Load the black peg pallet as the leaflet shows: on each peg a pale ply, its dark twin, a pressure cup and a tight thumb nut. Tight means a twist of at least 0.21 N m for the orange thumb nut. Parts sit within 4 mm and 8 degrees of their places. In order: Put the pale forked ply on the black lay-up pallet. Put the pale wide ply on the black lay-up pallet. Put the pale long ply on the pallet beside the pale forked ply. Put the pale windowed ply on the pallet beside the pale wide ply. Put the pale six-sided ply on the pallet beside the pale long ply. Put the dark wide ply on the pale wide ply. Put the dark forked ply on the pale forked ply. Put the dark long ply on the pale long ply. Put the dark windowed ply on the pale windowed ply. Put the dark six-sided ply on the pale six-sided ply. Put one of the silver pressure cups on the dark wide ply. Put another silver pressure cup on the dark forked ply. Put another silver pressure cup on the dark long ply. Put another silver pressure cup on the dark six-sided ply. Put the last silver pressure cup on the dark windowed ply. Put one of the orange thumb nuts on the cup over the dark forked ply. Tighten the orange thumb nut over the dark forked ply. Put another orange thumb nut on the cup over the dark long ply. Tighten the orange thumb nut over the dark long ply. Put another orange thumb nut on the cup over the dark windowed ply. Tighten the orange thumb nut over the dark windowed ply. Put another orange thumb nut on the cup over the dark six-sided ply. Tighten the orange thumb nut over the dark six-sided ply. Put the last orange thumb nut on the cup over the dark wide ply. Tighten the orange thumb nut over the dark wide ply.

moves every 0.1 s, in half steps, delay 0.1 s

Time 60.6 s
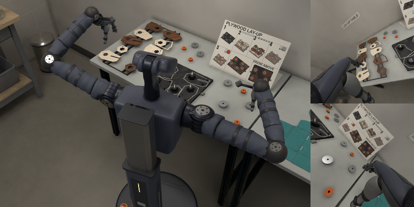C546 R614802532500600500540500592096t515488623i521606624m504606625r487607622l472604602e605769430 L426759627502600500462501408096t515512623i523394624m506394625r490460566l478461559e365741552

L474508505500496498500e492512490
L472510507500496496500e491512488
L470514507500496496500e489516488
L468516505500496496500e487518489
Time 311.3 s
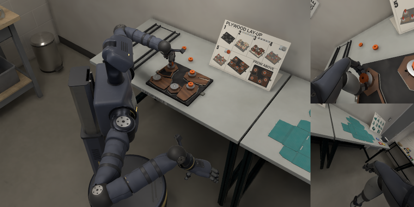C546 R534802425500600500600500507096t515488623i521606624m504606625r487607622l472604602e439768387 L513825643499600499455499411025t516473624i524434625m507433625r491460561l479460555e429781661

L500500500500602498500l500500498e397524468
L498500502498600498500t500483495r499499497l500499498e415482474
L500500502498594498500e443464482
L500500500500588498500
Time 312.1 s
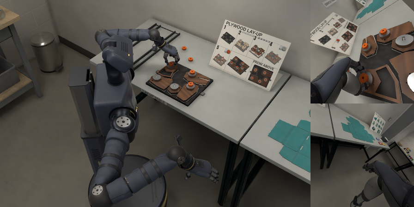C546 R534802425500600500600500507096t515488623i521606624m504606625r487607622l472604602e439768387 L513825643500600501403499524024t516473624i524434626m506434625r490458556l478459552e411779655

L500500500498602500500
L500500500498608500500
L502500500500610502500
L502500500500610502500
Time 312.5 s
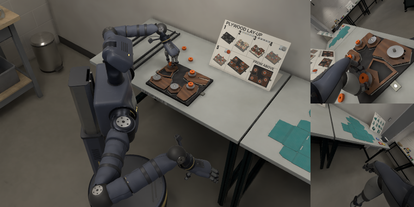C546 R534802425500600500600500507096t515488623i521606624m504606625r487607622l472604602e439768387 L513825643501600501455500589024t515473624i524434626m506433625r490457556l478458551e430776661

L500500500500610502500
L500500500500610502500
L500500500500610502500
Re500500502 L500500498500608502500e582480493
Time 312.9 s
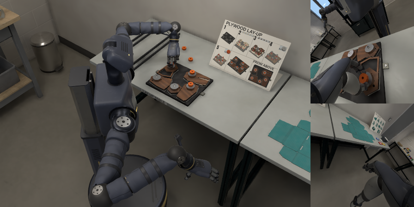C546 R534802425500600500600500507096t515488623i521606624m504606625r487607622l472604602e439768387 L513825643501600500536500593024t515473624i524435625m506434625r490457555l478458551e450772663

L500500498500608502500
L500500500502606502500
L500500498502598502500e546476488
L500500498502590500500e536462488
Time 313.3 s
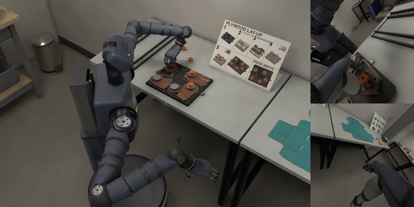C546 R534802425500600500600500507096t515488623i521606624m504606625r487607622l472604602e439768387 L513825643501600499588500547025t514474624i524435625m506434625r490457555l478458551e461769661

L500500498502584500500e522462491
L500498498502570502500
L500500498500538502500
Le504492498
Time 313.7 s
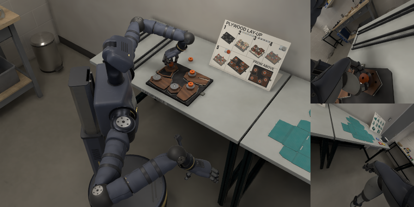C546 R534802425500600500600500507096t515488623i521606624m504606625r487607622l472604602e439768387 L513825643500600500599500483025t515474624i524435625m506434625r490457555l478458551e466763660

hold
hold
hold
Lt500488497i499505498m501505498
L498498498500494500500t500497500i500501500m500501500
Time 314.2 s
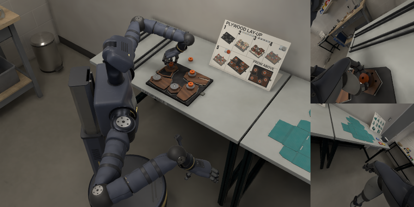C546 R534802425500600500600500507096t515488623i521606624m504606625r487607622l472604602e439768387 L513825643500600499598500482025t515474624i524435625m506434625r490457555l478458551e466762660

L498498498502480500500t500501500i500499500m500499500
L498500500502462500500t500502500i500498500m499498500
L500500500500430500500t500503500i500496500m500496500
L500500500500402500500t500504500i500493500m500494500r500501501l500500501
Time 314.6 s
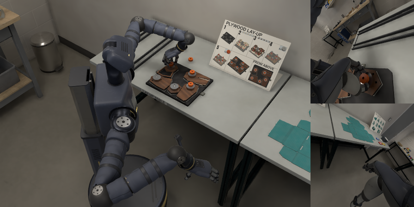C546 R534802425500600500600500507096t515488623i521606624m504606625r487607622l472604602e439768387 L513825643500600500600500497028t515476625i524433625m506433625r490457555l478458551e465762660

L500500500500392500500i500495500r500502504l500502503e462512510
L500500502500390500500t500501500l501502505
L500500500500390498500r500501506l500501503
L498500498500390498500l501502503
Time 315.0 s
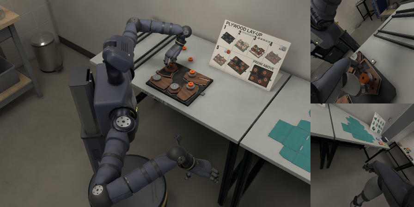C546 R534802425500600500600500507096t515488623i521606624m504606625r487607622l472604602e439768387 L513825643500600500565500576038t515480625i524427625m506427625r490459559l478460555e454768662

L498498500500390498500r500500502l501502503
L500500500500390500500r500500502l501501503
L500500500500388500500r500500502
L500500500500388498500
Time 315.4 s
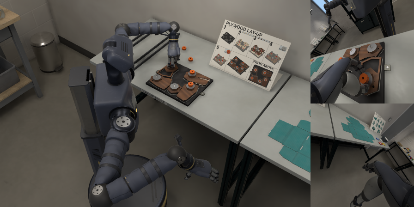C546 R534802425500600500600500507096t515488623i521606624m504606625r487607622l472604602e439768387 L513825643499600501485499599038t515479625i524427625m506427625r490459564l479462558e433779662

L500500500500390498500r500500502l500500501e403552474
L500500500500392498500
L500498500502398498500r500501501
L500498500502404500500e447514478
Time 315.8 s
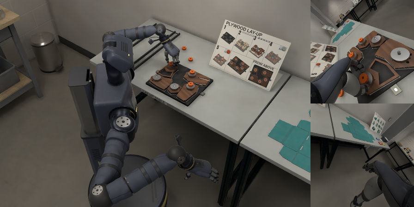C546 R534802425500600500600500507096t515488623i521606624m504606625r487607622l472604602e439768387 L513825643499600500417500555038t515479625i524427625m506427625r490459566l479461559e415786656

L500500498500408500500
L502500498500410498500e482504491
L500500500500412500500
L500498500500410500500e524492511
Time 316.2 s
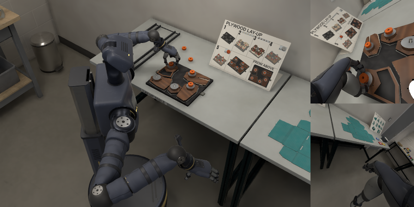C546 R534802425500600500600500507096t515488623i521606624m504606625r487607622l472604602e439767387 L513825643500600500401500488038t515479625i524427625m506427625r490460566l479461559e411787654

L502500500502408500500
L502500500502402500500
L500502500500396502500
L500500500500394502500
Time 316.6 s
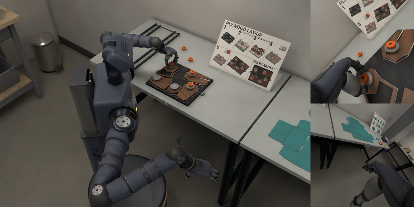C546 R534802425500600500600500507096t515488623i521606624m504606625r487607622l472604602e439767387 L513825643500600499433500425038t515479625i524427625m506427625r490460566l479461559e426780660

L500500502500390502500
L500500502500388502500
L500502500500388504500
L500500498500398504500
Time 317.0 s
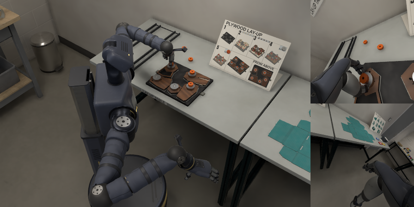C546 R534802425500600500600500507096t515488623i521606624m504606625r487607622l472604602e439767387 L513825643501600499500499400038t515479625i524427625m506427625r490460566l479461559e446772663

L498498498500412504500
L498496500500440502500e542456488
L500498500500474502500
L500500500
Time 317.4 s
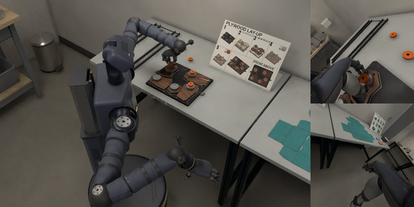C546 R534802425500600500600500507096t515488623i521606624m504606625r487607622l472604602e439768387 L513825643501600500561500421038t515479625i524427625m506427625r490460566l479461559e461762661

hold
Lt500498500i500501500m501501500
Lt500494500i500505500m501505500
Lm500505500
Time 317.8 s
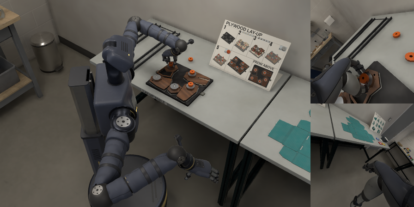C546 R534802425500600500600500507096t515488623i521606624m504606625r487607622l472604602e439768387 L513825643500600500562500421036t515478625i524428625m506428625r490460566l479461559e461762661

L500500500500502500500t500494500i500505500m500505500
L500500500500506500500t500500499i500505500m500505500
L498500502500508500500i500505500m500505500
L498500502500510500500t501495499i499502499m500501499
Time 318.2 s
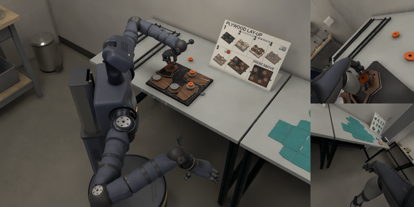C546 R534802425500600500600500507096t515488623i521606624m504606625r487607622l472604602e439768387 L513825643500600500560500420027t515475625i524433626m506433626r490460566l479461559e461763661

L500500500500522500500t501486498i499503499m500502499r500500498l500499499
L502500498500540500500t501479495i499505498m500505497r500500497l501500497
L500502500500566500500t501480495i499507498m500507498r500500497l501499497
L500502502498590500500i499509498m499508497r500500497
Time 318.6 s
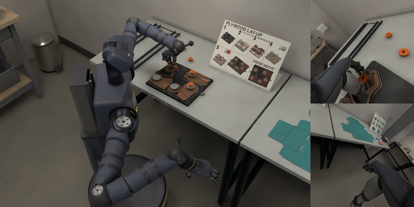C546 R534802425500600500600500507096t515488623i521606624m504606625r487607622l472604602e439768387 L513825643500600500538500408024t515473624i524434625m506434625r490460564l479461557e455766662

L500500502498604500500r500500497l500500498
L500500502500608498500m500508497r500500497l500500498
L500500500502606498500t500482495r500500497l500500498
L500502500502606498500e379558473
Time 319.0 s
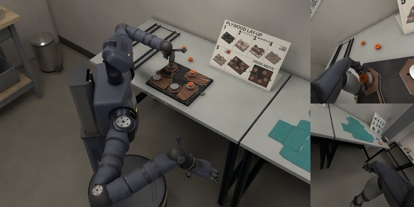C546 R534802425500600500600500507096t515488623i521606624m504606625r487607622l472604602e439768387 L513825643499600499462499407024t516473625i524435625m506434625r490460560l479460554e432781661

L500502500500604498500r500499498l500499498e389524469
L498500500500600500500e411488472
L500502500500598500500e435458481
L500502502498592498500r499499498l500499499
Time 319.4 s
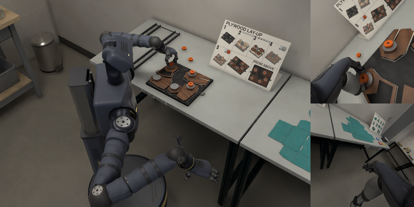C546 R534802425500600500600500507096t515488623i521606624m504606625r487607622l472604602e439768387 L513825643499600501408499461024t515473624i524435626m506434625r491459558l479459552e412779656

L500500502498584498500
L500500502498582500500
L500500500498584500500r500498499e524504509
L502502500498586500500
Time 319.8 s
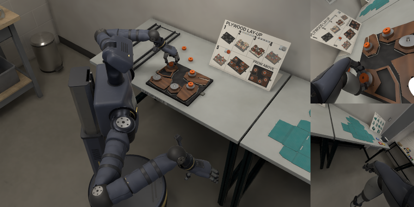C546 R534802425500600500600500507096t515488623i521606624m504606625r487607622l472604602e439768387 L513825643499600501403499525024t516473624i524434626m506434625r490458556l478459551e412778656

L500502500498596500500
L500500500498606502500
L502500500498610502500
L500500498498610502500
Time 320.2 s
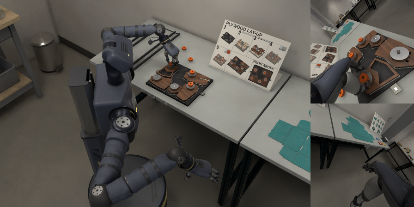C546 R534802425500600500600500507096t515488623i521606624m504606625r487607622l472604602e439768387 L513825643500600501438499578024t515473624i524434626m506434625r490457556l478459551e422777660

L500500498498610502500
L500500498500610502500
L500500498500610502500
L500500498500610502500e588484494
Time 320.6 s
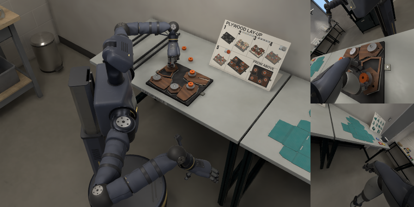C546 R534802425500600500600500507096t515488623i521606624m504606625r487607622l472604602e439768387 L513825643501600500516499599024t515473624i524434626m506434625r490457556l478459551e443773663

L498500498500608502500
Re500498502 L498500498502606502500e564484489
L498500498502602502500
L498500500502596502500e540468488
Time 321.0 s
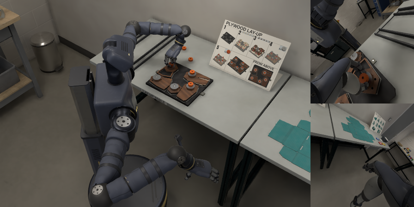C546 R534802425500600500600500507096t515488623i521606624m504606625r487607622l472604602e439767387 L513825643501600500588499547024t515473624i524435626m506434625r490457556l478459551e461769661

L500500500500586502500e528458491
Re502506500 L498500500500578502500e520462491
L498500500502554502500
L498500500502522500500
